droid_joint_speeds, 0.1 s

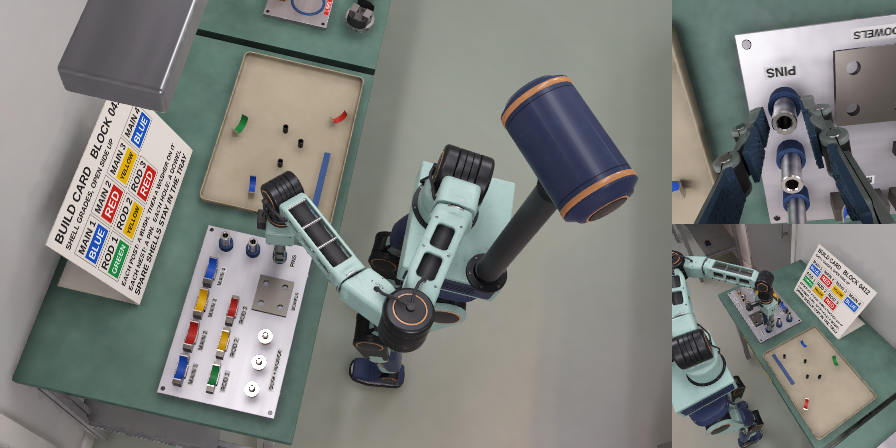R joints -85 81 -87 128 -96 -83 128, 369 138 75, -2 0 -100, -16 99 0, 33. Torso joints 430. Base. Camera 256 789 1641, 0 -43 -90, -97 -21 10

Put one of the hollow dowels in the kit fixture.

[-0.02, -0.11, -0.15, 0.00, -0.17, -0.05, 0.02, 0.76, 0.000, 0.000, 0.000, 0.00]
